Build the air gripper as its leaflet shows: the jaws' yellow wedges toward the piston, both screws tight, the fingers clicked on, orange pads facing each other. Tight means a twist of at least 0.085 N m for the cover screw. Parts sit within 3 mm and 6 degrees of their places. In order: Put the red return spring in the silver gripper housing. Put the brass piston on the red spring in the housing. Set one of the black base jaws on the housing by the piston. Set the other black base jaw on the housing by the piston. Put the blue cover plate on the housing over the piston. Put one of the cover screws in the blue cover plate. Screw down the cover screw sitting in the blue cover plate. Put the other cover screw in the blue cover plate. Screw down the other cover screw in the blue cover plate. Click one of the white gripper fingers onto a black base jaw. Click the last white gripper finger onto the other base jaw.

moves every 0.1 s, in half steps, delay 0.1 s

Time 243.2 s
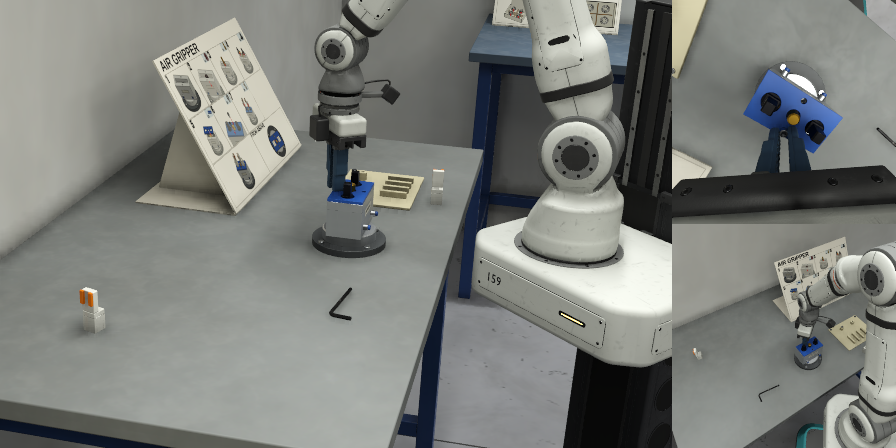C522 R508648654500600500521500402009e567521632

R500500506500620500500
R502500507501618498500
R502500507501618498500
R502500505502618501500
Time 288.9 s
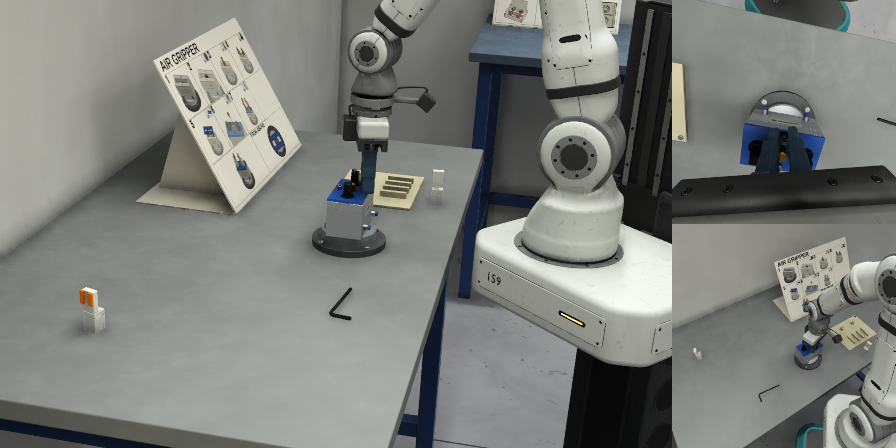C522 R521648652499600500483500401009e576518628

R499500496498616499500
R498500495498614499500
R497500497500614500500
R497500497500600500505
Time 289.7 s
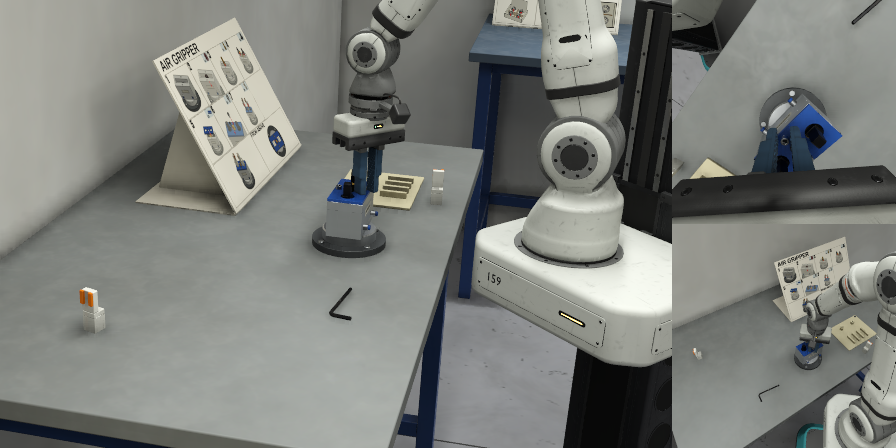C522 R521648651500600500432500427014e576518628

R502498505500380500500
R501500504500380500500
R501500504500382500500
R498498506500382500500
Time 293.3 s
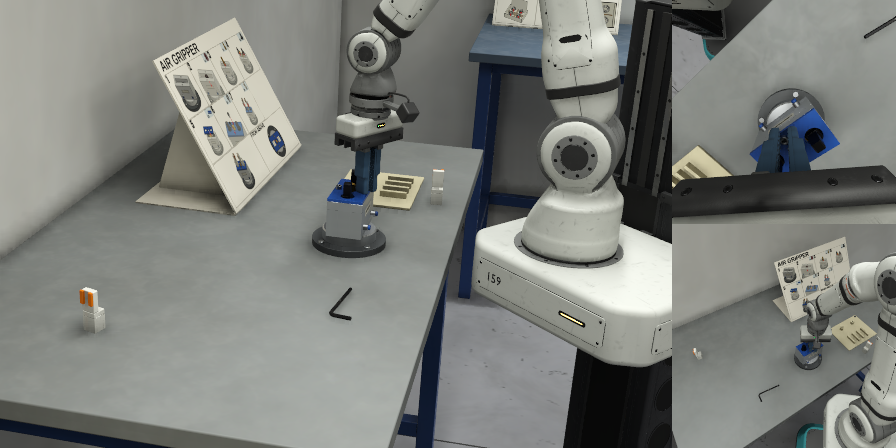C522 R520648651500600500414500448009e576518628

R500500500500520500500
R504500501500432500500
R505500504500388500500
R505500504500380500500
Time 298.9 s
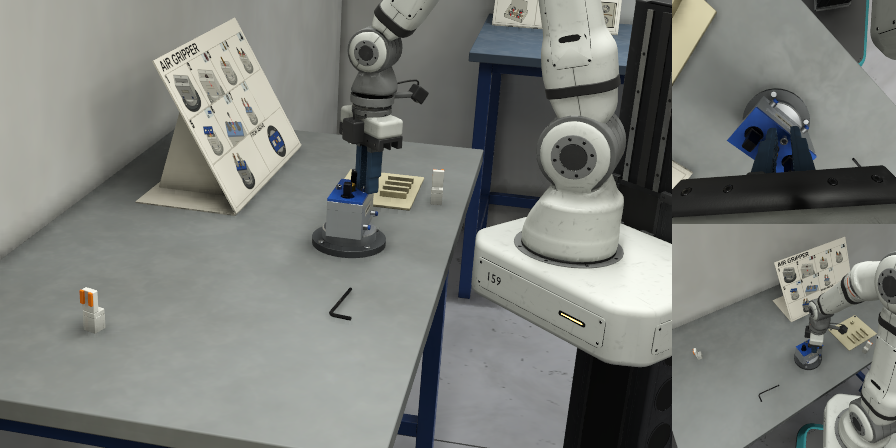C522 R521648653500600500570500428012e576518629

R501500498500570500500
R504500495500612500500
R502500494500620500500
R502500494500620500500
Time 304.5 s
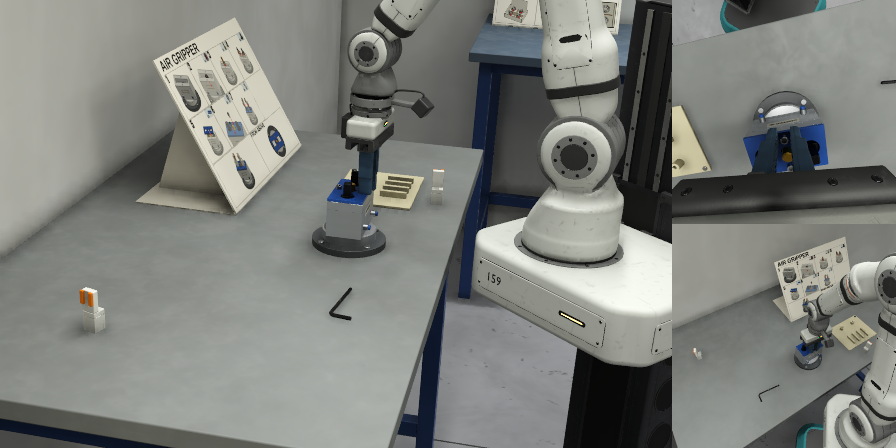C522 R521648652500600500488500401014e576518629

R500498506500386500500
R498498506500386500500
R498500506502392501500
R499500504502432501500
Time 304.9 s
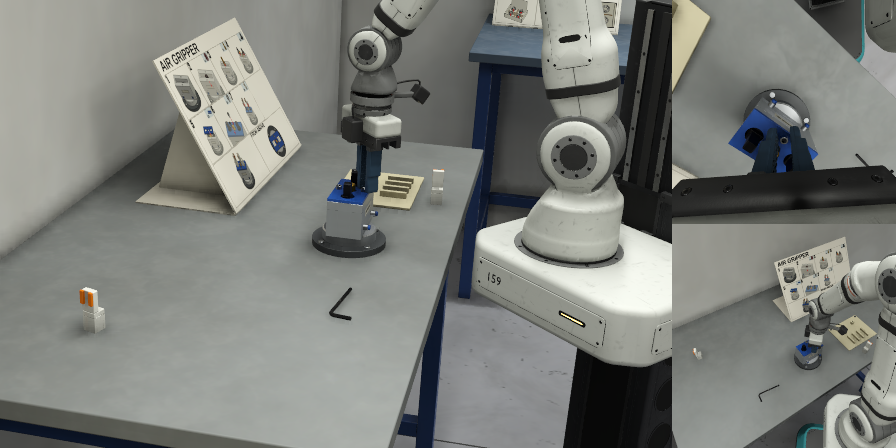C522 R521648653500600500566500425014e576518629

R500500500500476500500
hold
hold
R501500498500548500494
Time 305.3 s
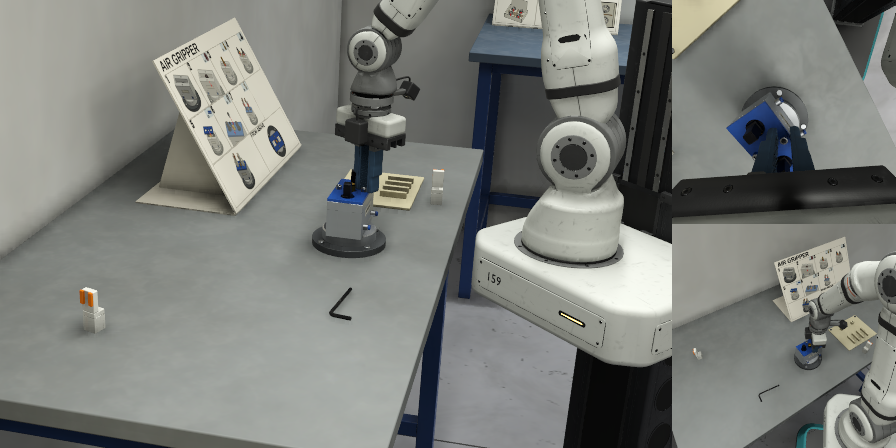C522 R521648653500600500574500433014e576518629

R503500497500596500500
R502500494500614500500
R500500494500616500500
R500500494500616500500
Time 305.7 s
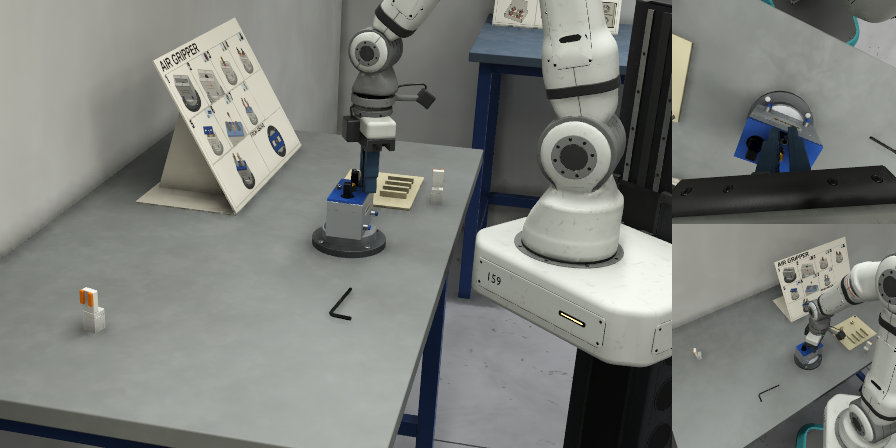C522 R521648652500600500504500400009e576518629

R498500495500614500500
R498500495500614500500
R495500496500616500500
R494500498499616502500
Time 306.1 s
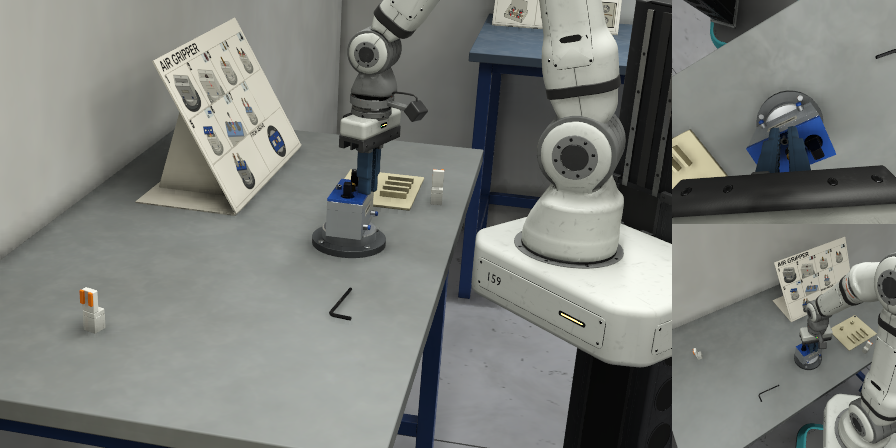C522 R521648651501600501427501432009e576518628

R496500501499600502506
R499500502500518500500
R502500505500432500500
R504498506500392500500
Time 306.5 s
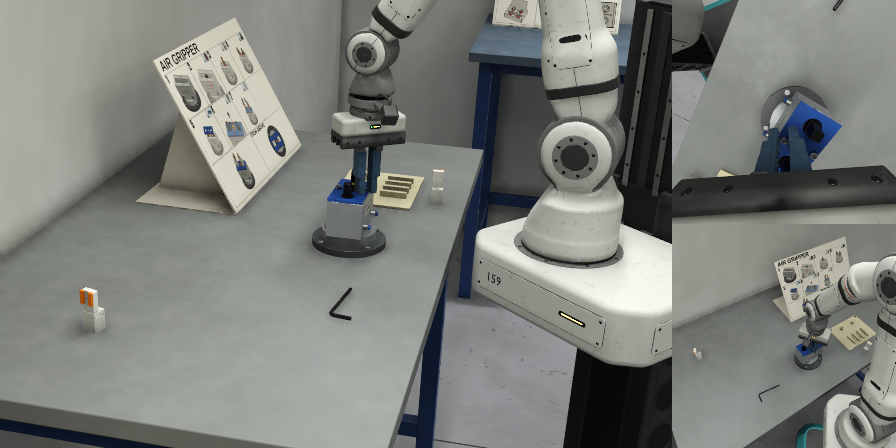C522 R520648651500600500417500445015e576518628

R503496503500386500500
R503498503500386500500
R502500505500384500500
R501500504500384500500
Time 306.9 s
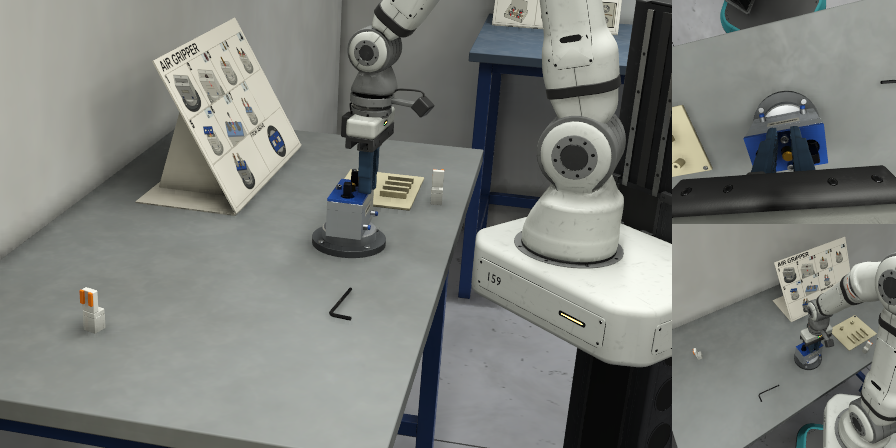C522 R521648652500600500488500401015e576518628

R498498506500386500500
R498498506500386500500
R499500504500392500485
R499500502500432500500
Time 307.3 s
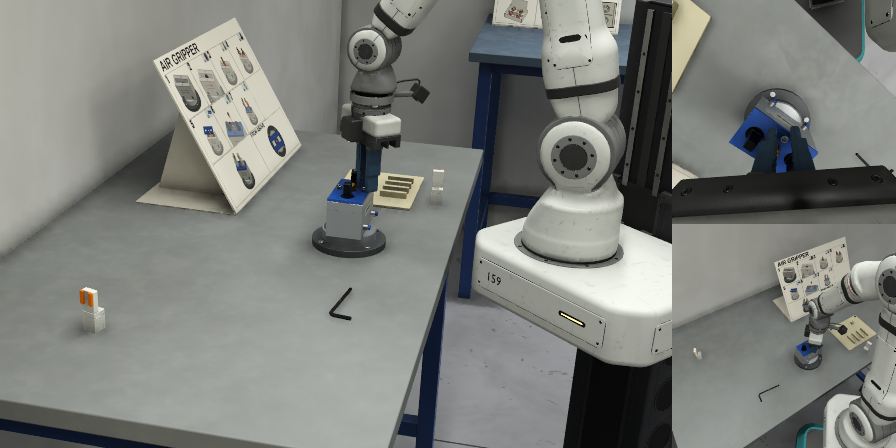C522 R521648653500600500566500425013e576518629

R499500502502476501500
hold
R503500499500506500500
R503500499500534500500
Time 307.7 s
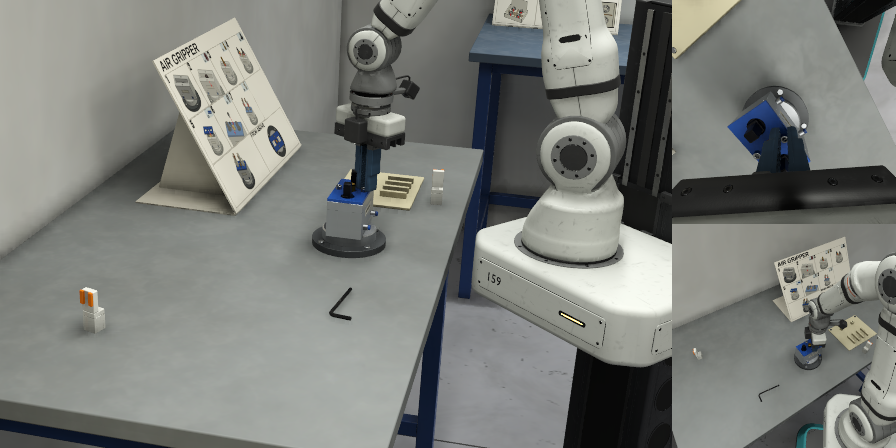C522 R520648653499600500573501431008e576518629

R503500497500564500500
R503500497500576500500
R501500496498578499500
R501500496498580499500
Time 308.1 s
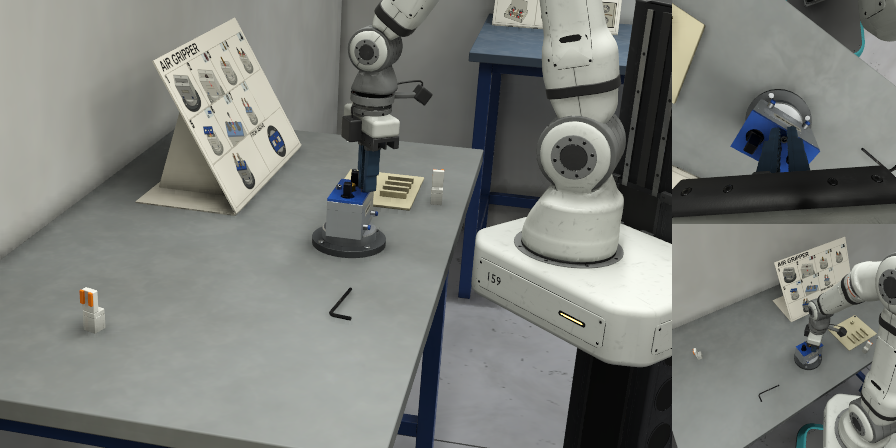C522 R521648652500600500528500404008e576518628

R501500496500580500500
R501500496500578500500
R499500497500578500500
R499500497500580500500
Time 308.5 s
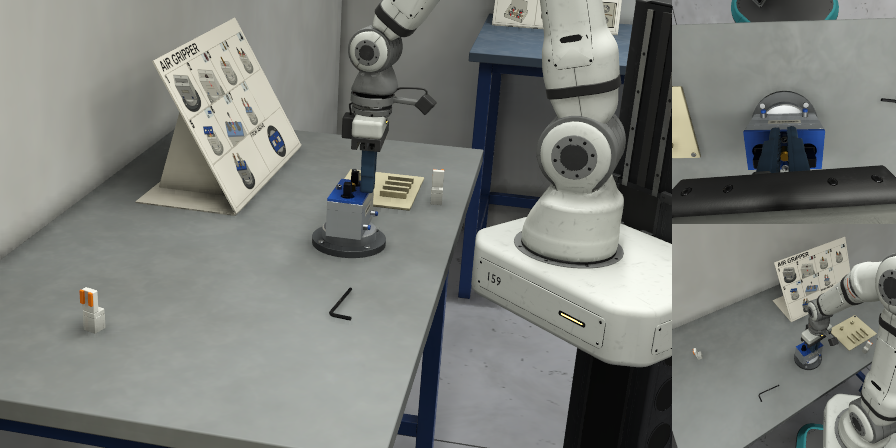C522 R521648651500600500470500405008e576518628

R499500497500580500500
R499500497500580500500
R500500500500496500500
hold
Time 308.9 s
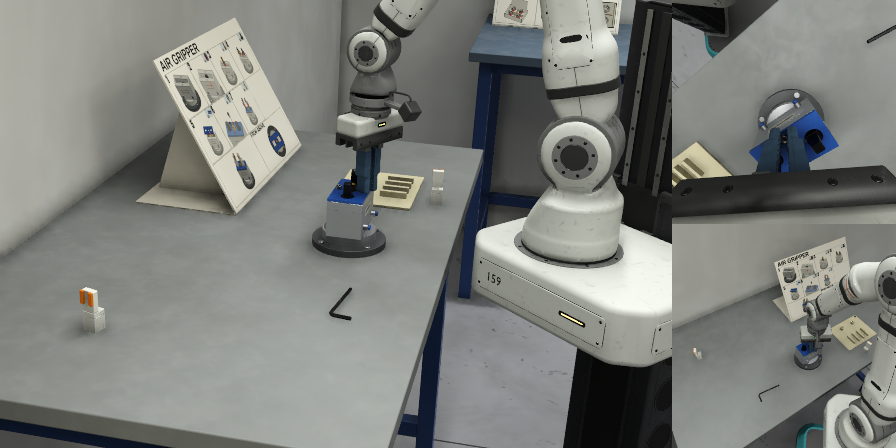C522 R521648651500600500438500421008e576518628

hold
hold
hold
R500502500500520500500
R498502499500540500500
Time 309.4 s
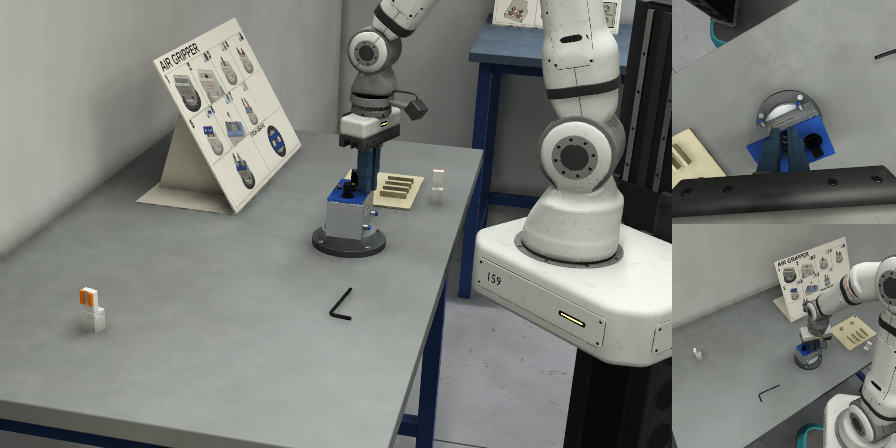C522 R521648651500600500443500418008e576518628

R498502499500548500500
R497502501500550500500
R498500499500550500500
R498500499500546500500
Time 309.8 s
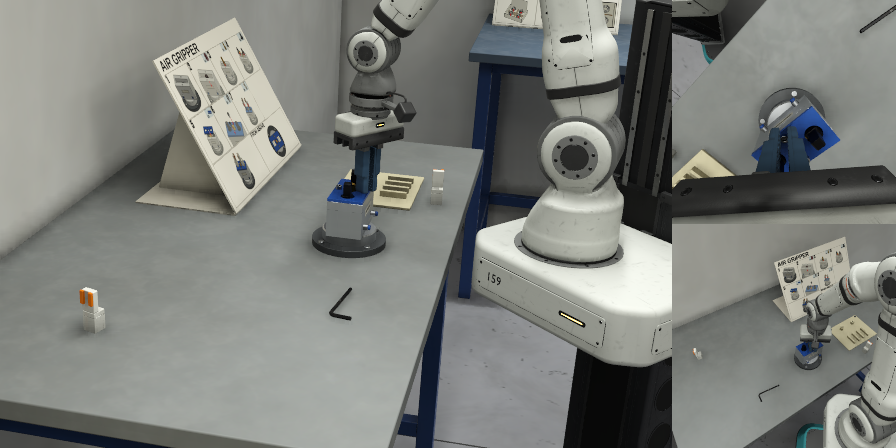C522 R520648651500600500418500442008e576518628

R498500499500528500500
hold
hold
R500500500500500500514
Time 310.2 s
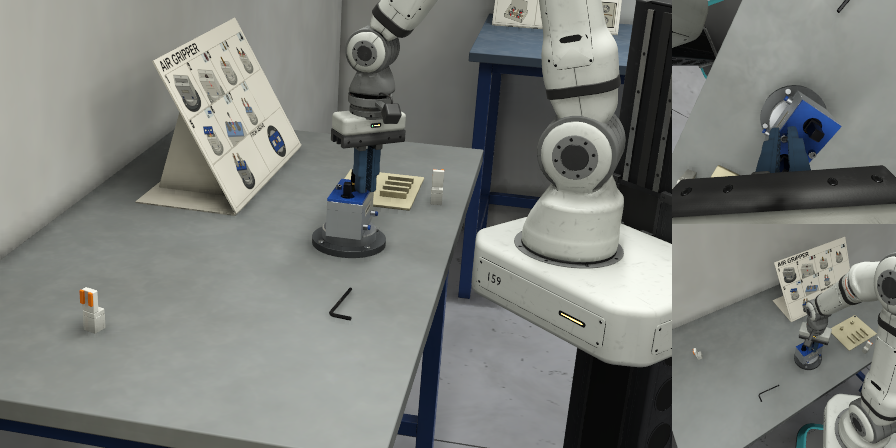C522 R520648651500600500410500457009e576518628

R500500500500500500508
hold
hold
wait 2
R500488500
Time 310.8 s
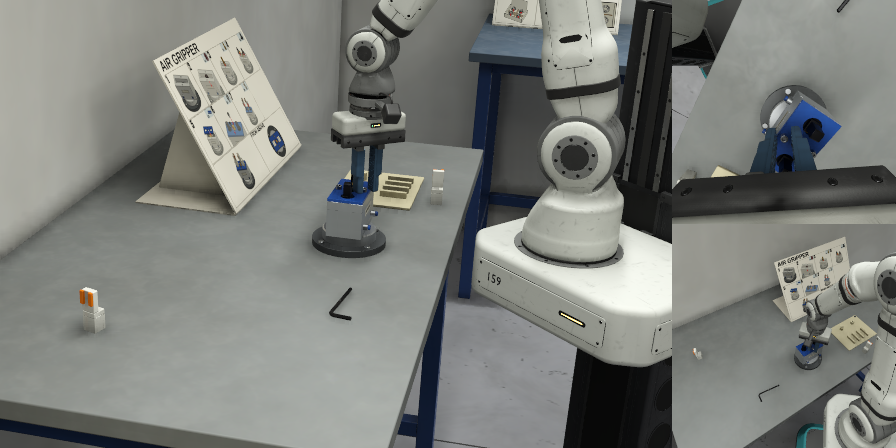C522 R520648651500600500410500457017e576518628

R501474498
R501468498
R497468497500502500523
R481464483
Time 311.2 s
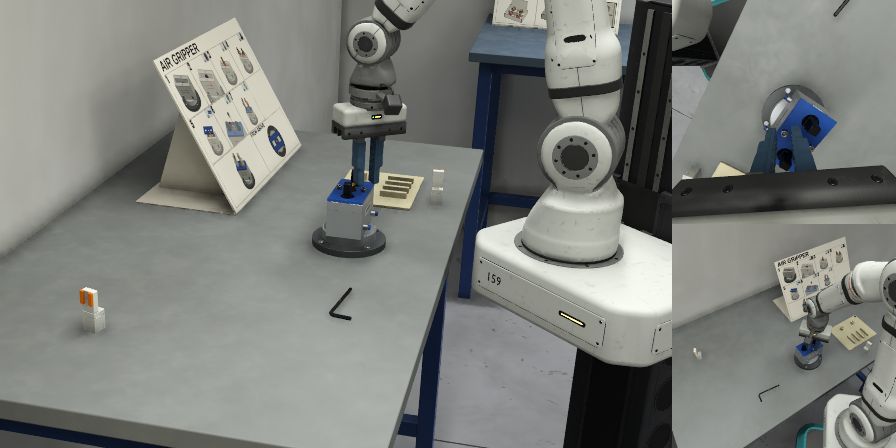C522 R520643651500600500410500457017e581517626

R461460465500504500500
R436474446500512500500
R416492432500518500500
R408504425498522499500
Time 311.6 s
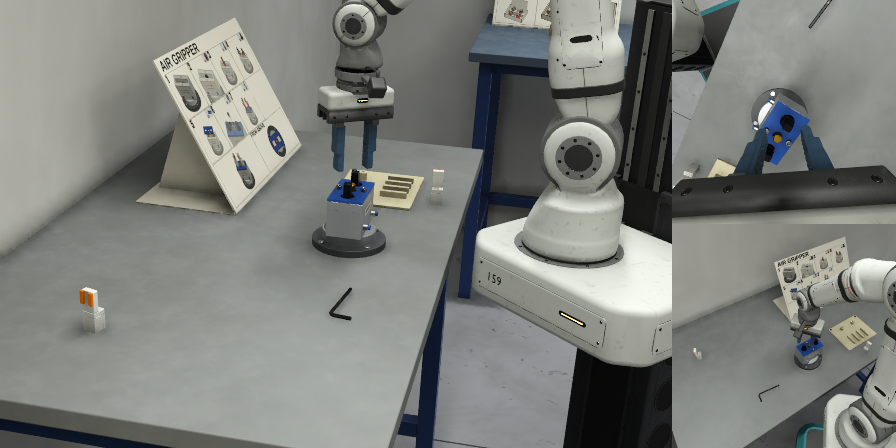C522 R510636642500600501407500463040e577518624

R407506421498524499500
R405508420499528502500
R403510421499530502500
R404512422497532501500
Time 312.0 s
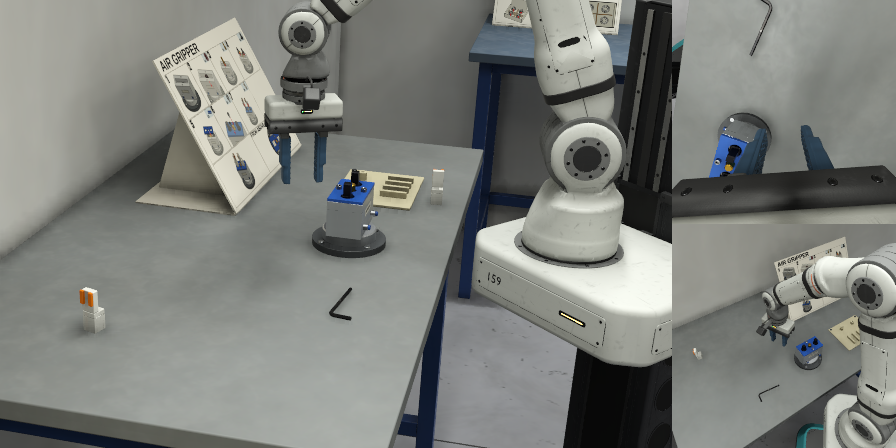C522 R489637624500600501402501482040e560523620

R406516424497534501500
R407516427499534502500
R406514429499534502500
R407510427500532500500
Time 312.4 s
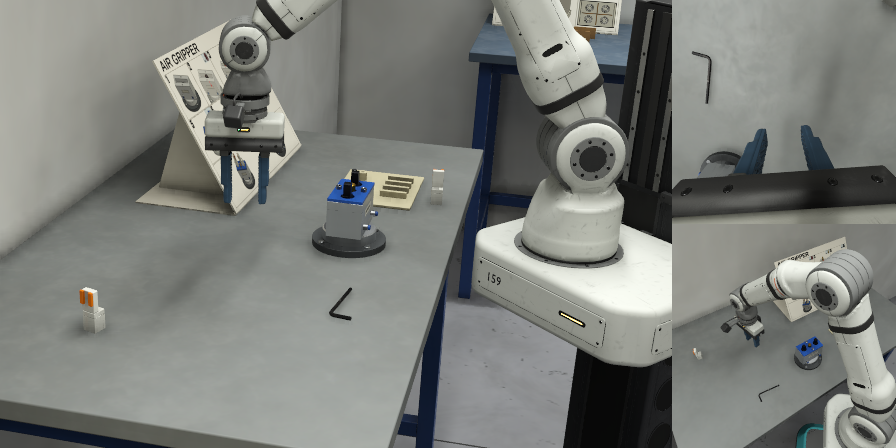C522 R469640608500600501400500507040e544531614

R408508425500532500500
R406506423499532502500
R406506424499530502500
R407510427499526502500
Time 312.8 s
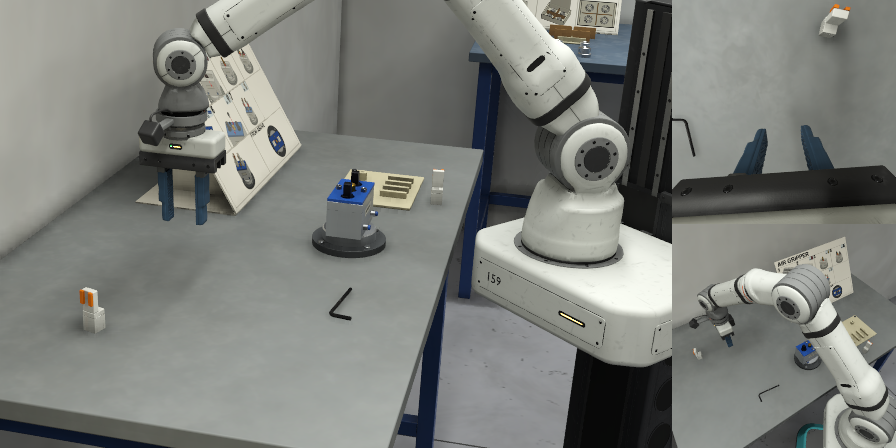C522 R449642592501600501405501530040e529544606

R409512428499524502500
R419512434499520502500
R431512442499514502500
R449514459499510502500
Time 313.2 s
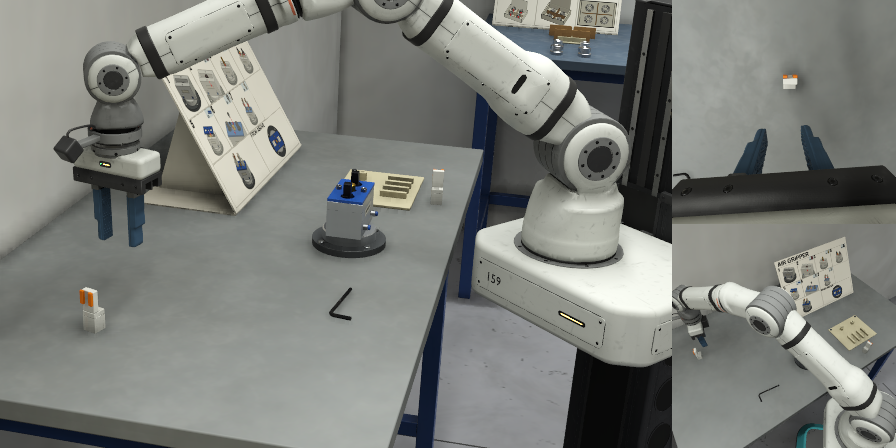C522 R431644576501600501411500546040e516562598

R467518474
R484512490497502501500
hold
hold
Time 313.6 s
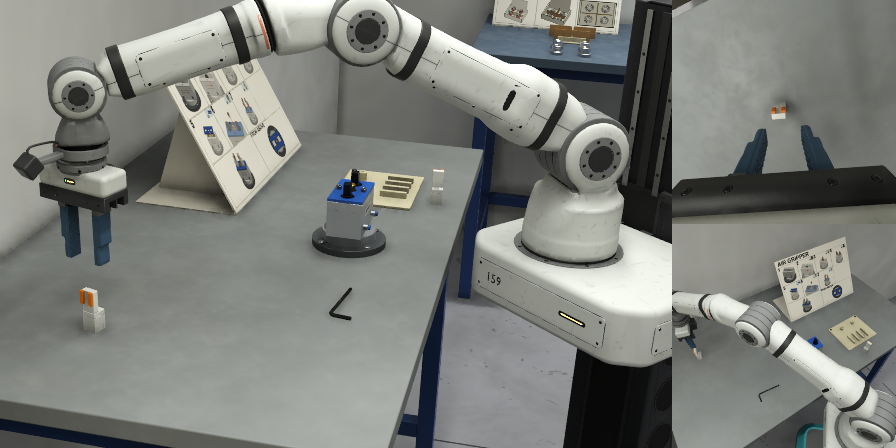C522 R424647571500600500413500549040e512569596

hold
R503514497
R504530495500502500500
R506544494
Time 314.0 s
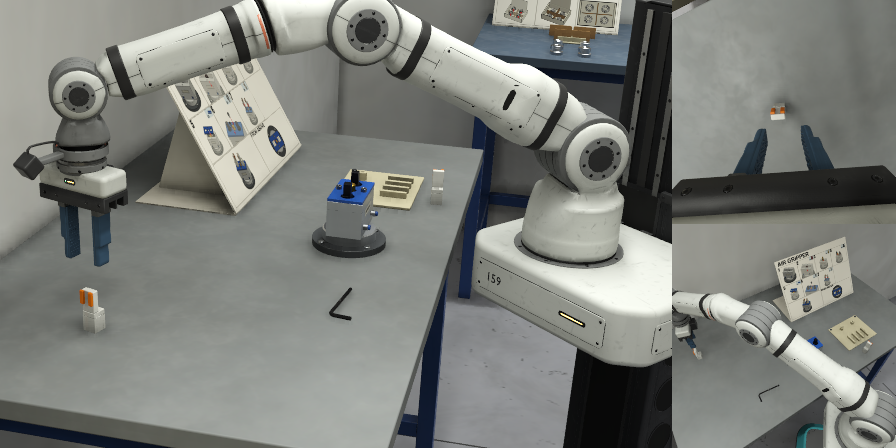C522 R425649571500600500413500549040e512570595

R506552494
R506554496
R503552497
R503548499
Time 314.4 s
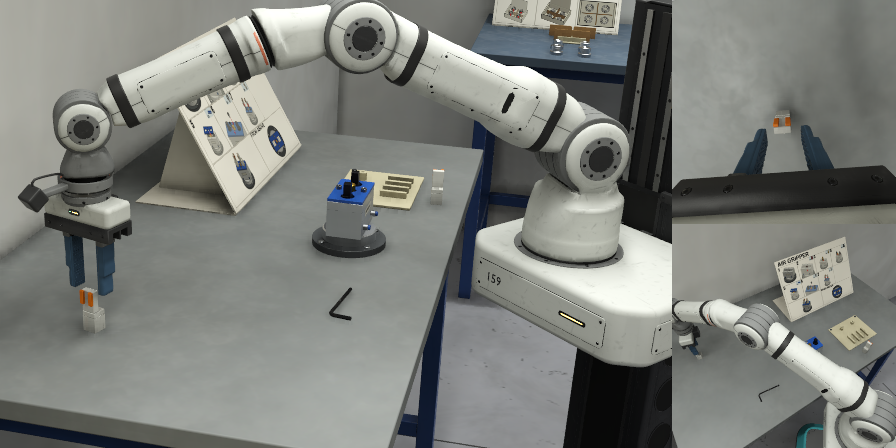C522 R426660570500600500413500550040e510573594

R502538501
R499526502
R499516502
R500508500
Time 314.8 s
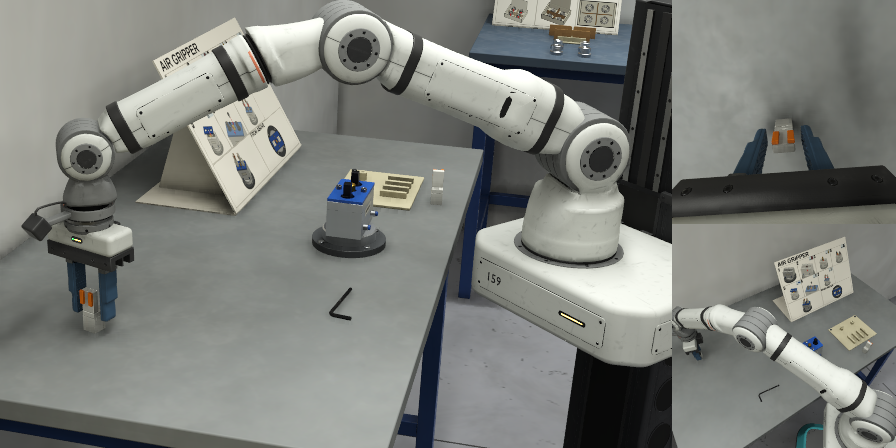C522 R426668570500600500413500549040e509576594

hold
hold
R499498502500502500470
hold
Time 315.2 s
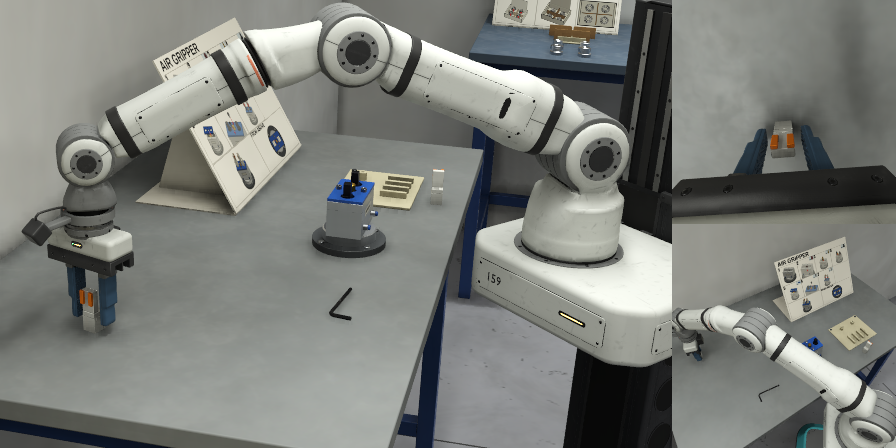C522 R426668570500600500413500550040e509576594

hold
hold
hold
hold
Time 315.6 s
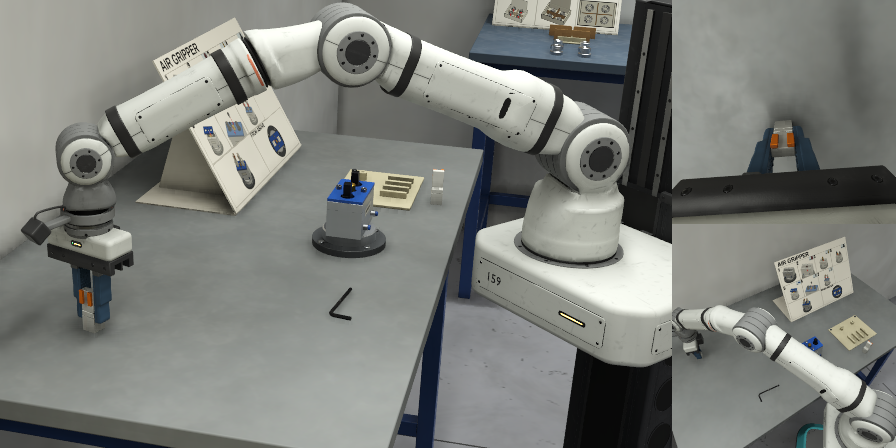C522 R426668570500600500414500550021e509576594

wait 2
R502492501
R504482501
R516464514500498500500
R532450530
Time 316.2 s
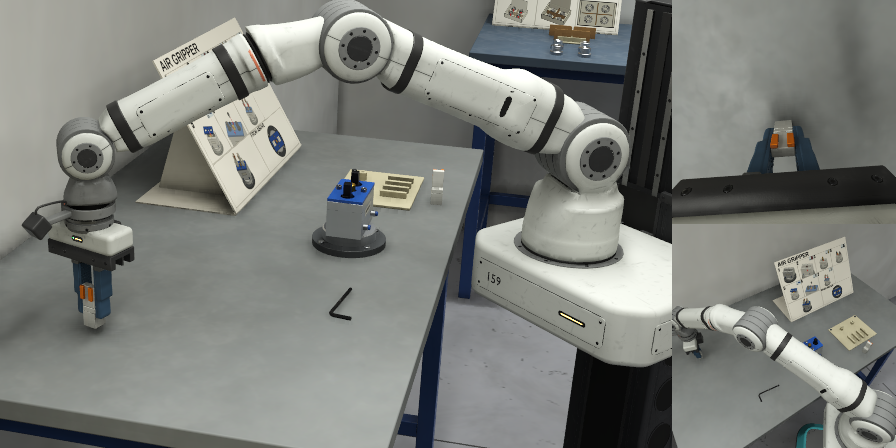C522 R427665571500600500413500550021e511572595

R553446555500496500500
R572454572
R582462582501494498500
R583466584501492498500
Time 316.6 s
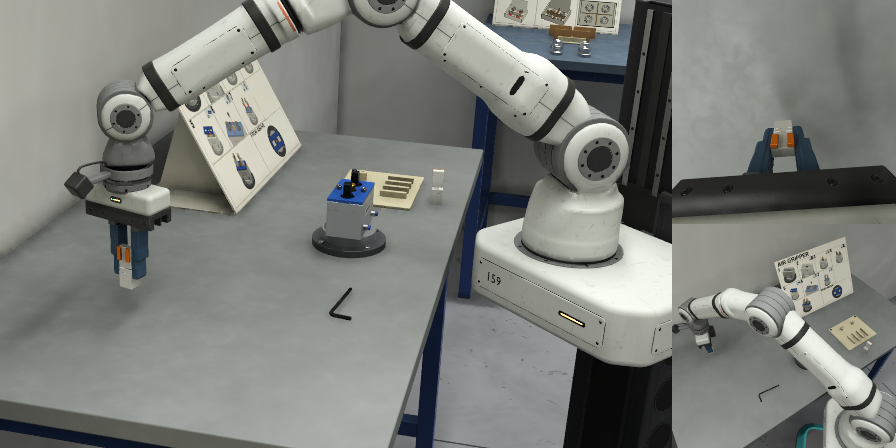C522 R441654586500600500412500547021e522552603

R583472582501492498500
R586474581500492500500
R584472580502490501500
R584472580503490499500
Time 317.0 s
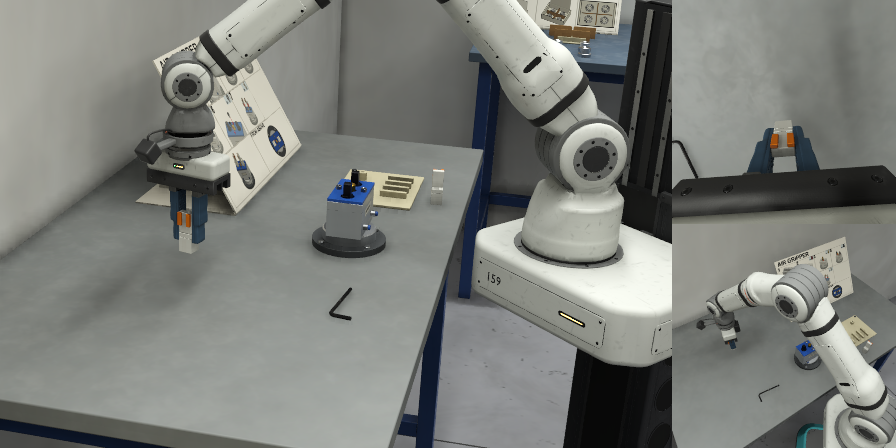C522 R460648603499600500409499541021e536537612

R584472580501490498500
R583470582501490498500
R582468586501490498500
R582470586501490498500
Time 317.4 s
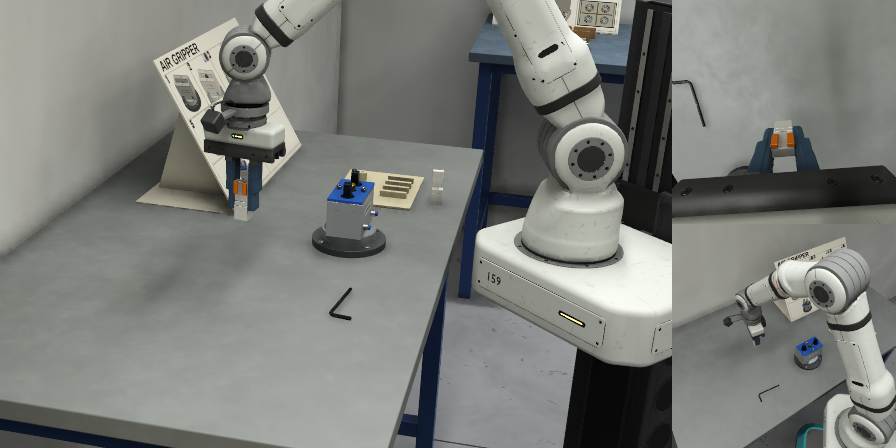C522 R478642621500600500406500534021e552527620

R580470585501490498500
R581470584501490498500
R581472584501492498500
R581476584503492499500
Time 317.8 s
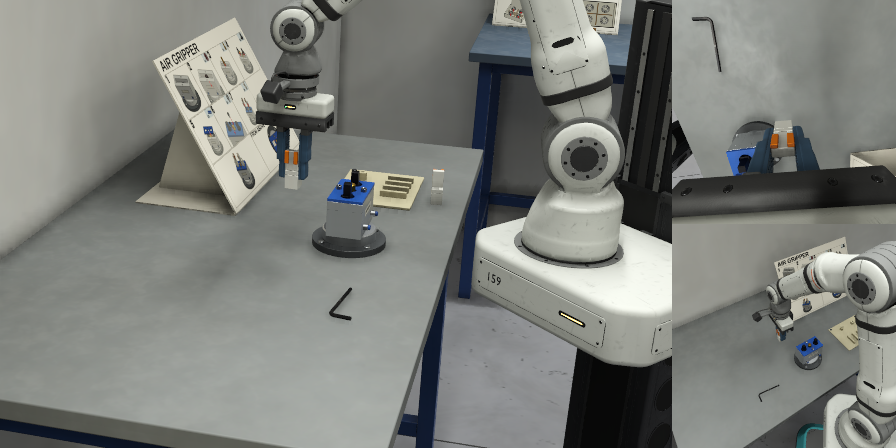C522 R495636640500600499404500527021e568520625

R579476583503492499500
R576478580501494498500
R567488568501496498500
R553500555
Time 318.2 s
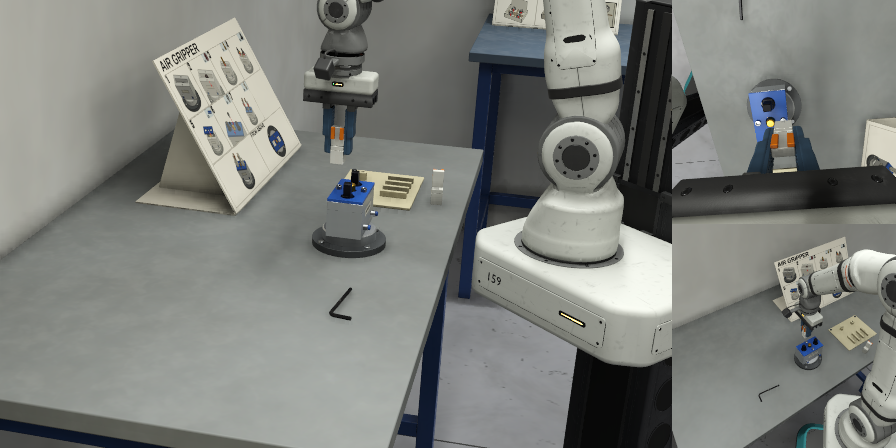C522 R512632656500600500403500523021e580517627

R532516535
R513526517500498500500
R502524507
R499514502
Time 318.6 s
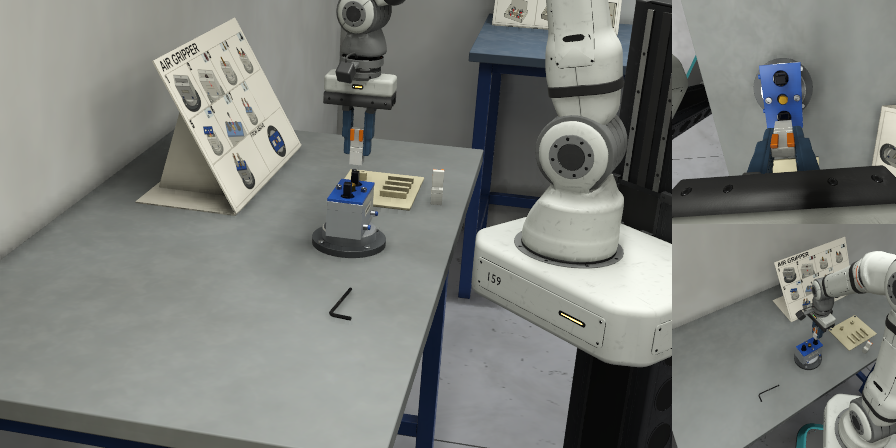C522 R516636661500600500402500522021e580518629

R500508500
R498504499
R498502499
hold
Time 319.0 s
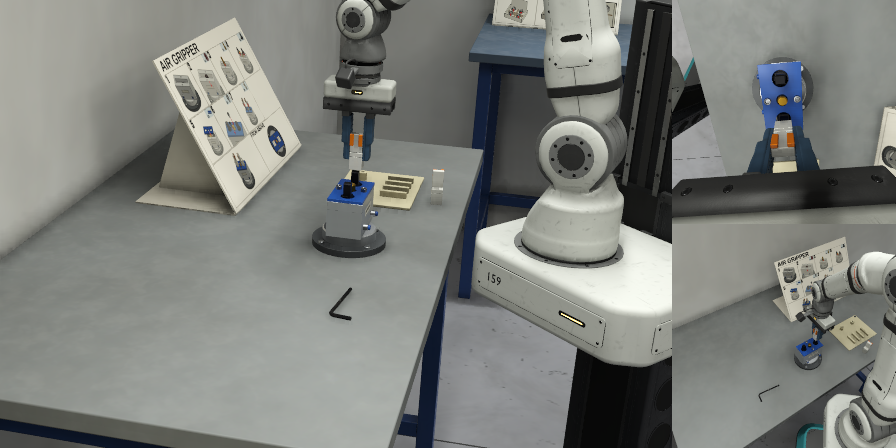C522 R516638661500600500402500522021e579518629

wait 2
R500502500
R500504500
R500506500
R500508500
R500510500
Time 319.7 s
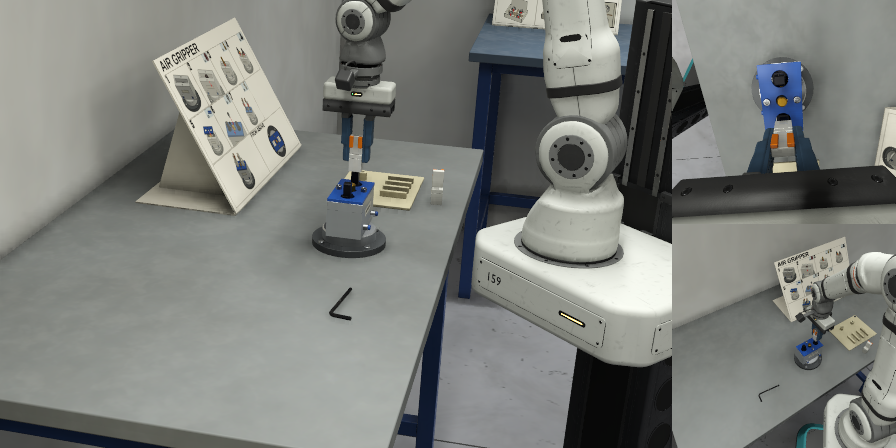C522 R516639661500600500402500522021e578518630

R499510502
R499510502
R500510500
R501510498
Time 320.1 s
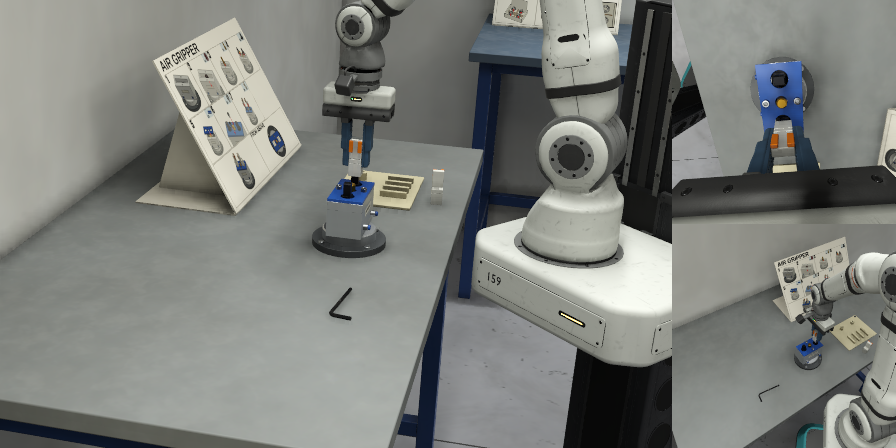C522 R516641661500600500402500522021e576518630

R501510498
R500510500
R502510501
R502510501
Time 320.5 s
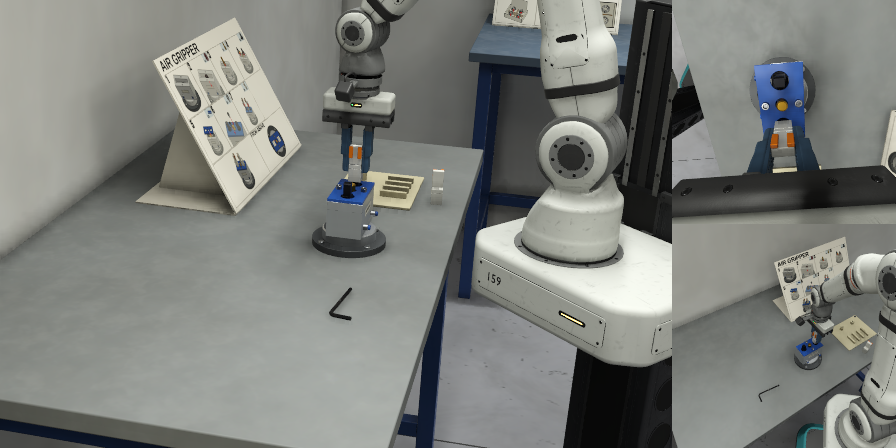C522 R516643661500600500402500522021e575519631

R500508500
R500506500
R500500500
hold
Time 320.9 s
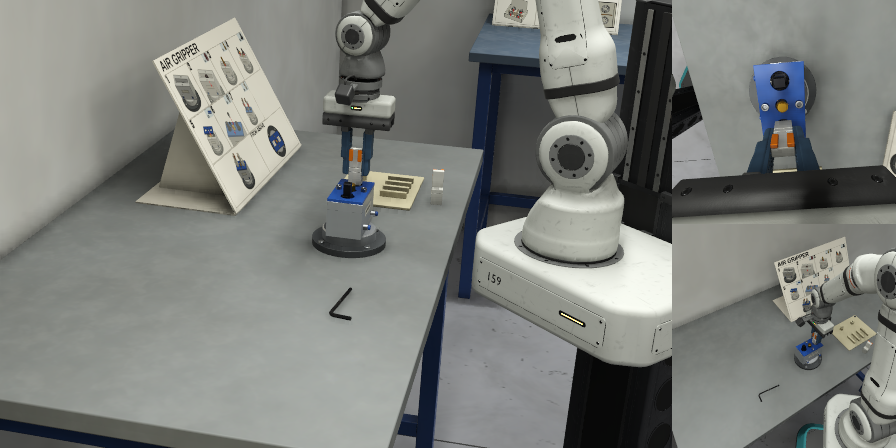C522 R516644661500600500402500522021e574519631

hold
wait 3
R500500500500500500515
R499500502500500500509
hold
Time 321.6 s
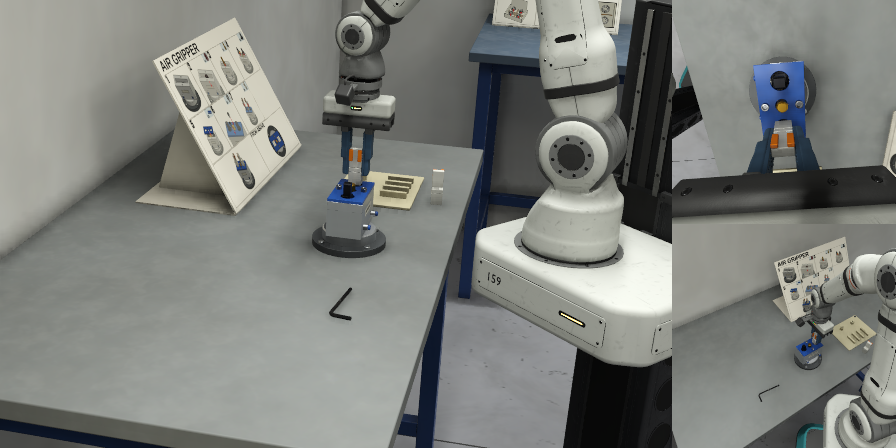C522 R516644661500600500402500522027e574519631

hold
hold
hold
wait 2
R501488498
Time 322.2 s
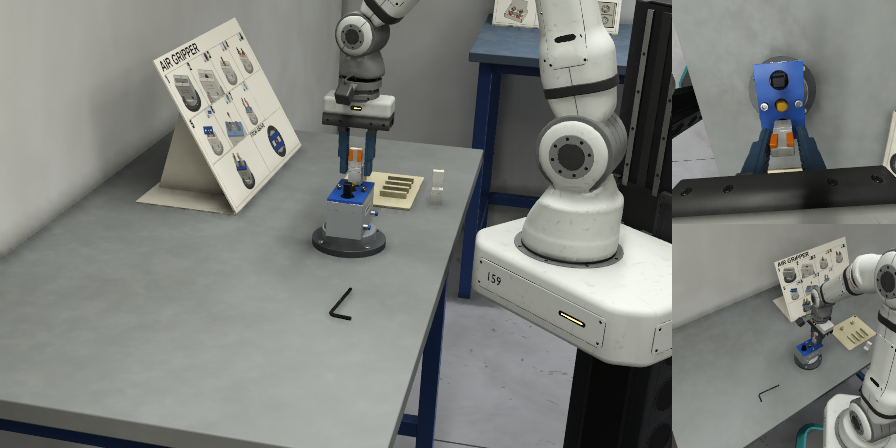C522 R516644661500600500402500522030e574519631

R501474498
R501462498
R500456500
R500456500
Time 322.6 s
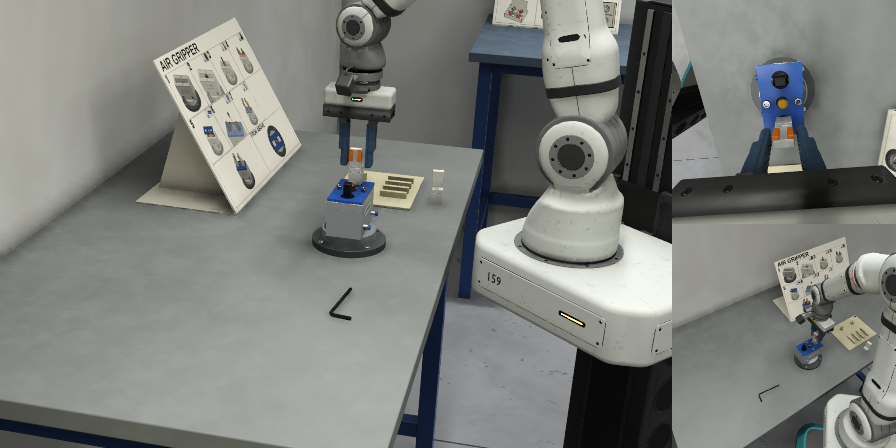C522 R516638661500600500402500522030e579518629

R502458505501500498510
R512462526
R524472551500498500500
R540496578500496500500
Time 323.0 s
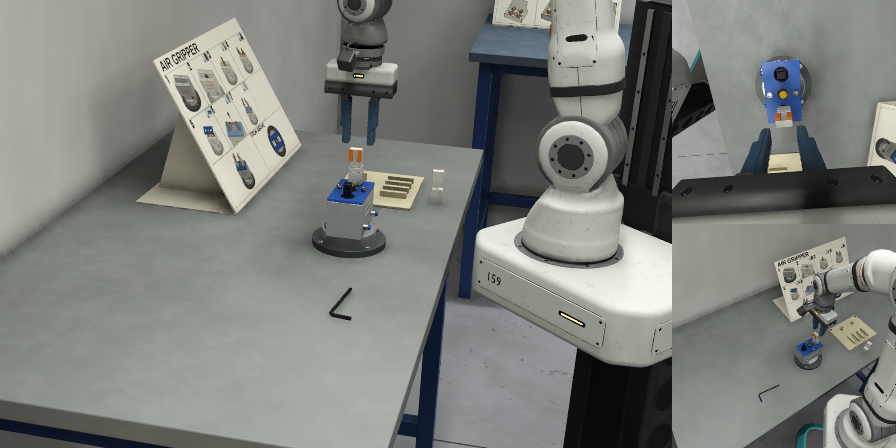C522 R518629664500600500402500522038e584517627

R555520596500494500500
R567534600500492500500
R577538595501490498500
R587538586503490499500
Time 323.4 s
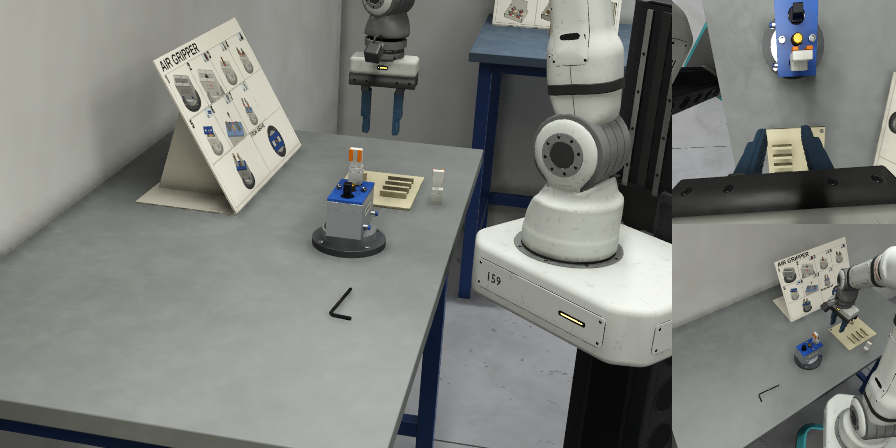C522 R530633684500600499401500517040e583518635

R592540575503490499500
R589536561503492499500
R578532551501494498500
R557530537
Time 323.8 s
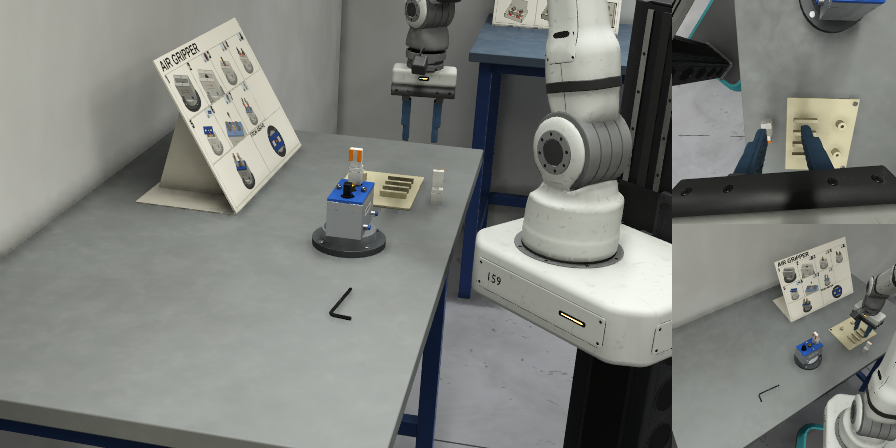C522 R549641700500600500401500510040e584519643

R536528523
R515518512
hold
R500500500502500501500
